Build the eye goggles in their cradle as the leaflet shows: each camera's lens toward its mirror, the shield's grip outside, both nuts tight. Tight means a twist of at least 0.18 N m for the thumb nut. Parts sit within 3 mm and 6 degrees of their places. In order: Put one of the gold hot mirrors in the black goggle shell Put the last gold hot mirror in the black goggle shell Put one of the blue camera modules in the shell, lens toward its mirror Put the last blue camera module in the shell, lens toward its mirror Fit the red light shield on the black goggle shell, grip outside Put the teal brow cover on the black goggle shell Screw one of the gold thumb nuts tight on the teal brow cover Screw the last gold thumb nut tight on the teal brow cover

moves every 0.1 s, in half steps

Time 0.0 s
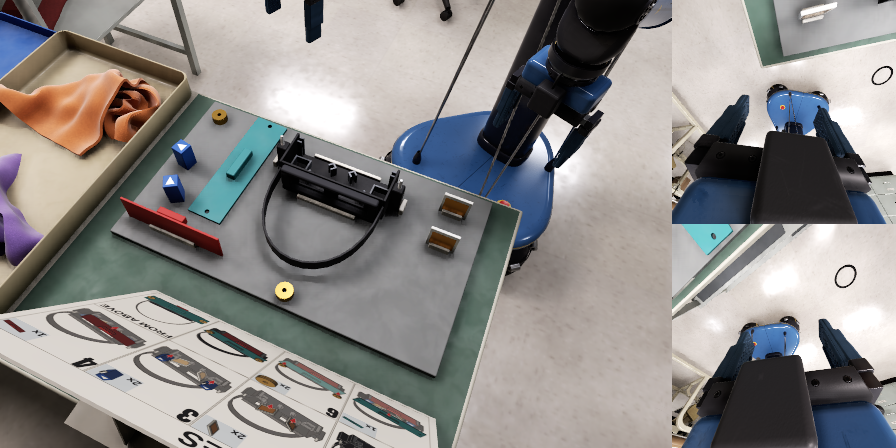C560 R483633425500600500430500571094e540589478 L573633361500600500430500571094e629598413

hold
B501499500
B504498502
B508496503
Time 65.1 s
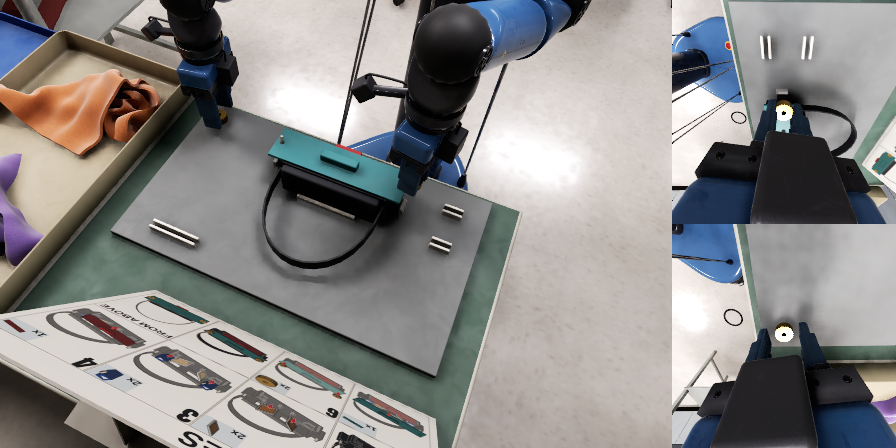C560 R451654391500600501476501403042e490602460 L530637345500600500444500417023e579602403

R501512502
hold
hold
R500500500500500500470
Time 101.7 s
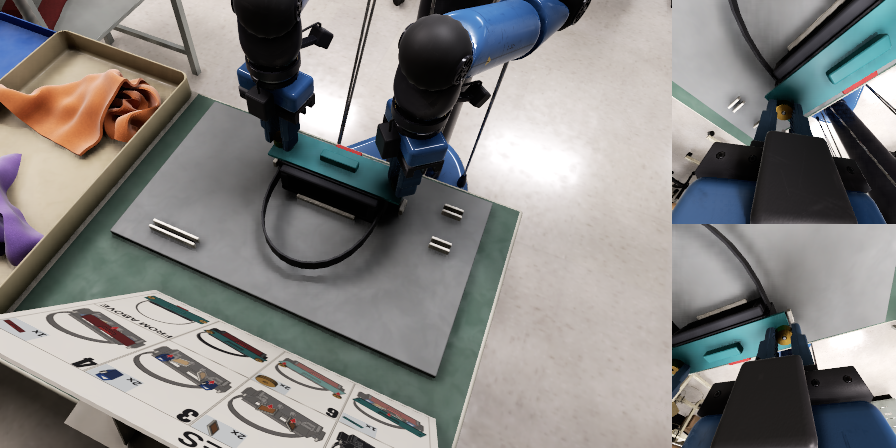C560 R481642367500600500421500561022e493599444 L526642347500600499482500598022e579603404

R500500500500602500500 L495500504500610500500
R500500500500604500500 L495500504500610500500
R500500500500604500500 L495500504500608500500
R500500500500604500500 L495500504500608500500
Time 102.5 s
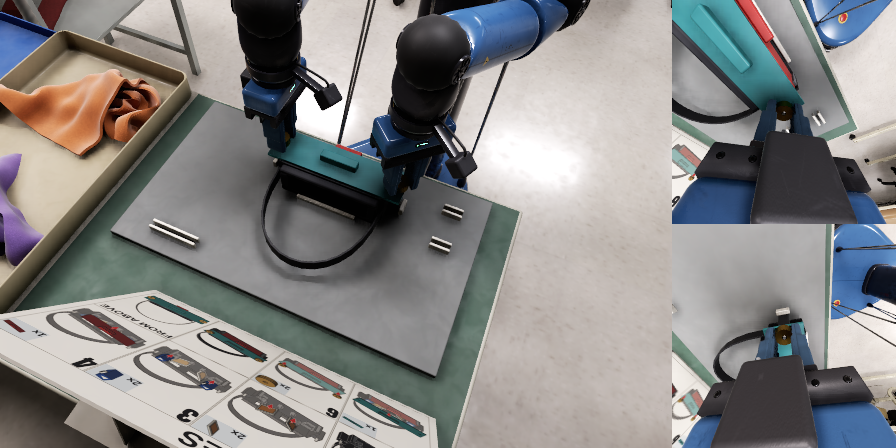C560 R481642367500600500544500590022e493599444 L526642347500600499595500532023e579603404

hold
hold
R500500500500504500522 L500500503500504500521
hold
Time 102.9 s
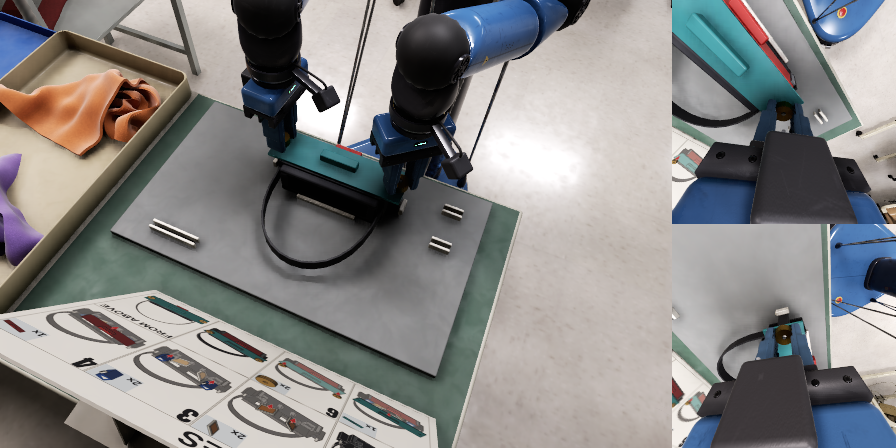C560 R481642367500600500546500589022e493599444 L526642347500600499596500529023e579603404

hold
hold
hold
hold
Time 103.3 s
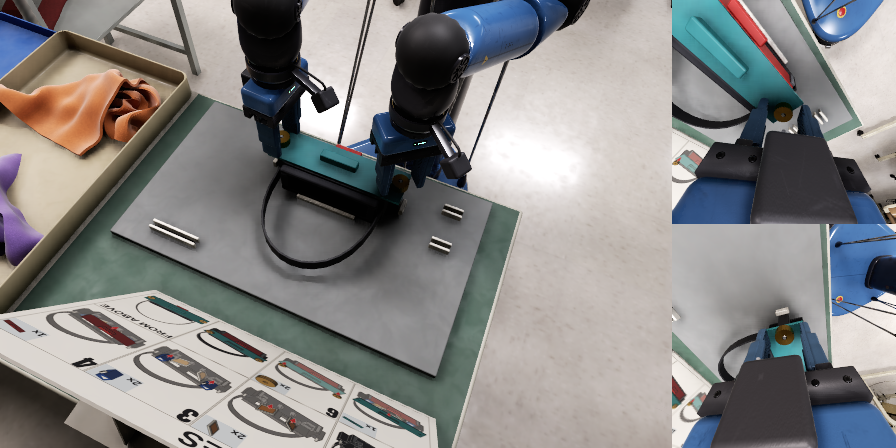C560 R481642367500600500548500588044e493599444 L526642347500600499596500527044e579603404

R500496500 L500496500
R500484500 L500484500
R498468501 L502468499
R487446506494500502500 L511446491493500508500
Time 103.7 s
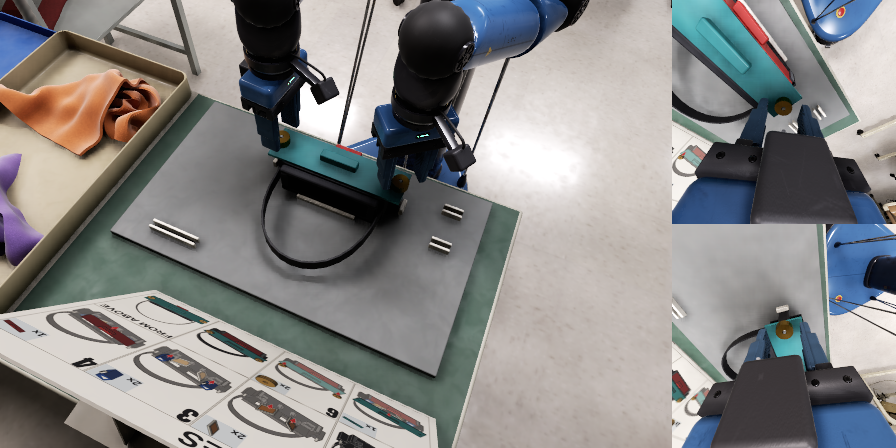C560 R481637367500600499548501588044e493599444 L526637347499600498596501527044e579603404

R472432510487500503540 L523432484486500514540
R457440519485500504540 L541440478484500512540
R445458524488500504540 L553458473486500508540
R448474521491500505540 L550474476491500505540
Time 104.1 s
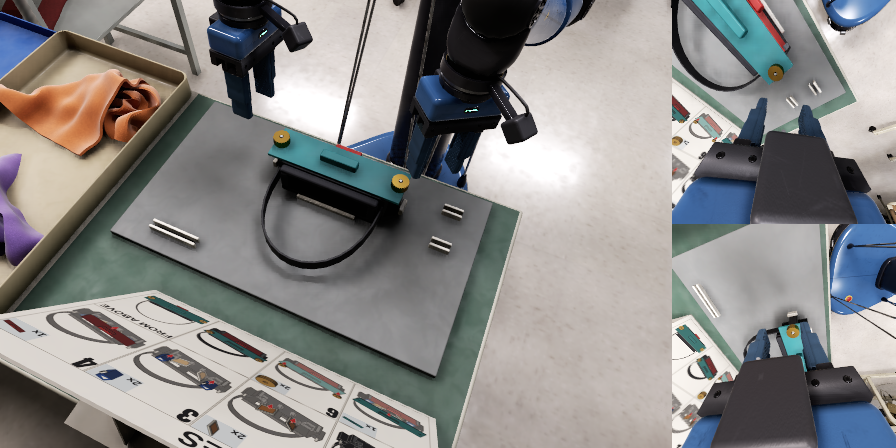C560 R471625371497599489547511587053e491600447 L536625342490599487596513526054e583603407

R458484518492500503540 L539484479494498502540
R470490511497500502534 L528490483496498498533
R482494507498500501500 L517494489497500500500
hold
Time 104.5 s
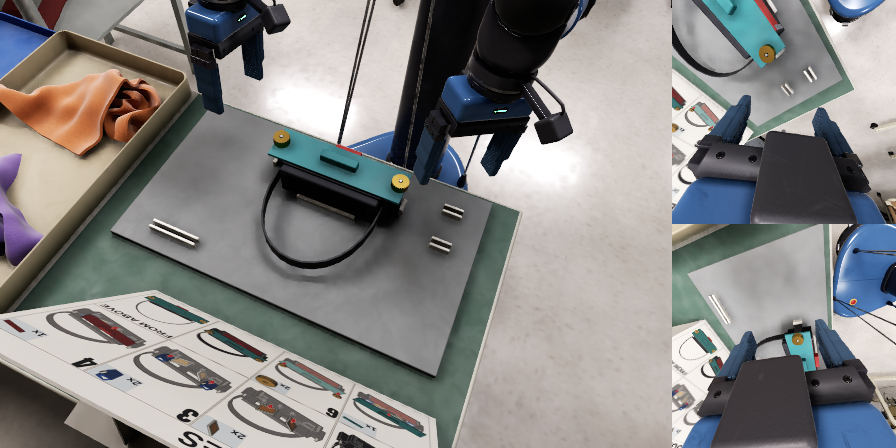C560 R465623373496599486547514587085e490600449 L541623339490598485595514526090e584603408

R498498501 L503498500
hold
hold
hold
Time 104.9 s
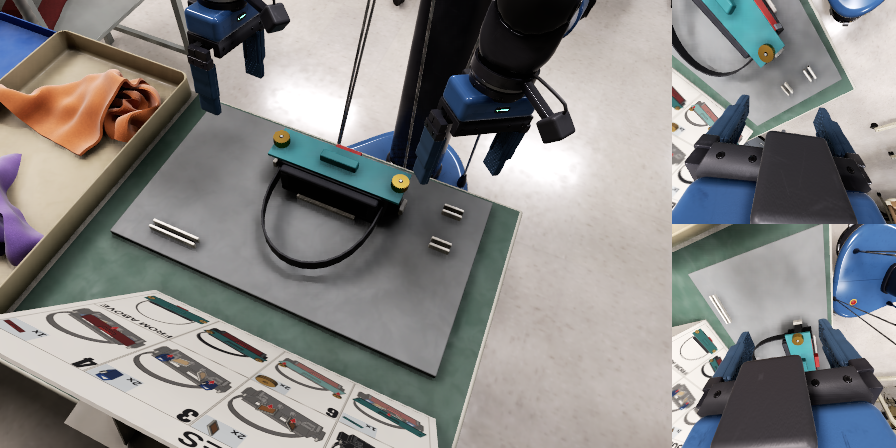C560 R465623373496599486547514587094e490600449 L541623339490598485595514526094e584603408

hold
hold
hold
hold
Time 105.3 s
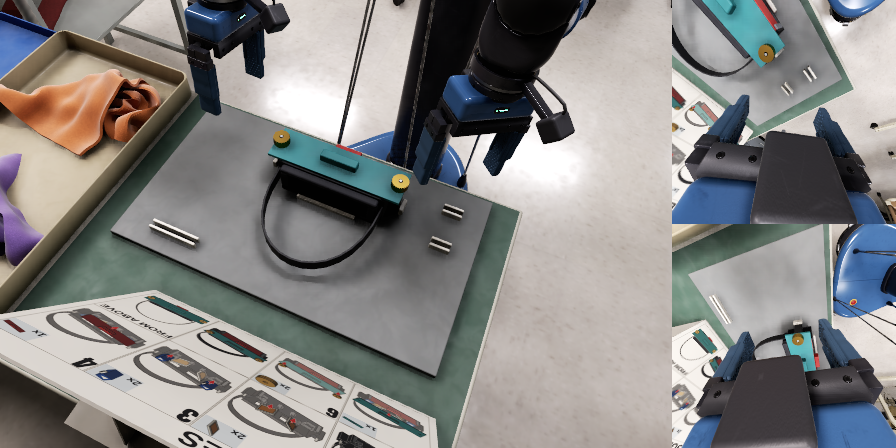C560 R465623373496599486547514587094e490600449 L541623339490598485595514526094e584603408

hold
hold
hold
hold
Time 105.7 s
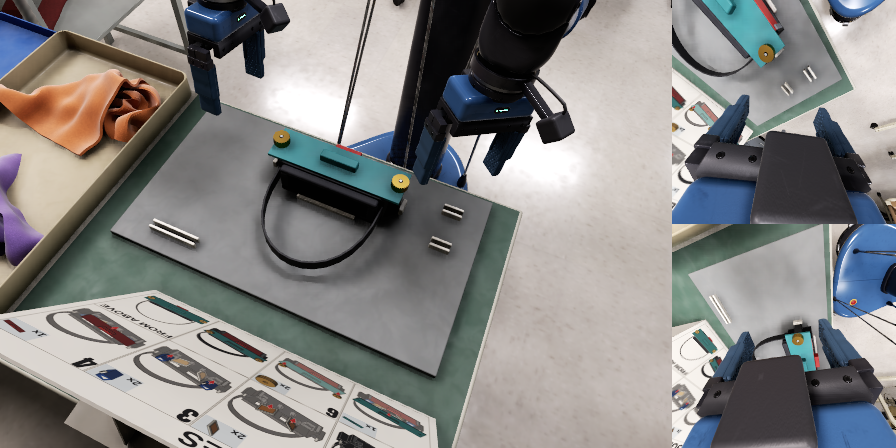C560 R465623373496599486547514587094e490600449 L541623339490598485595514526094e584603408

done
